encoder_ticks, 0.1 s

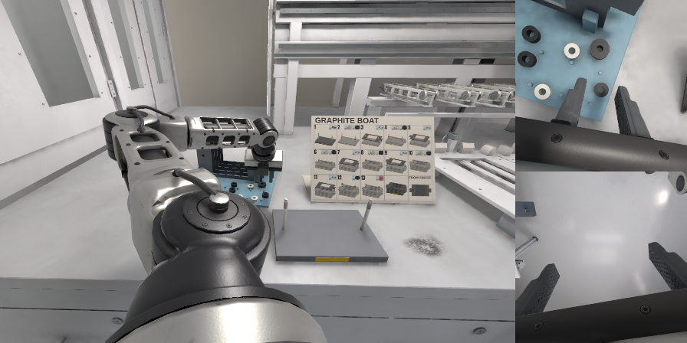R joints 95 19 68 110 78 108 49, 160 -554 1023, 0 0 -100, 0 100 0, 110. L joints 78 119 -87 103 71 -68 -118, 221 679 910, 13 42 -90, 95 -30 -1, 36. Torso joints 357. Base. Head 77 28. Camera 61 89 1259, 20 86 -47, 97 -23 0
3124,2260,2822,3296,2941,3273,2606,110,2932,3401,1062,3217,2854,1273,707,36,357,0,0,2048,2922,2365

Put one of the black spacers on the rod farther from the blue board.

3124,2260,2823,3297,2942,3272,2605,110,2926,3382,1008,3205,2838,1328,727,36,358,0,0,2048,2920,2365
